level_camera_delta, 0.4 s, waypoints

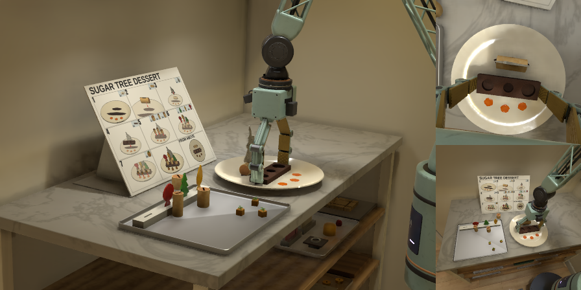R 167 588 1913, 0 100 0, 47 0 88, 165. Base. Camera 608, 1 26 97, 100 -4 0

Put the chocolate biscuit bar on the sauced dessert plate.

R500500500500500500510 B500500500
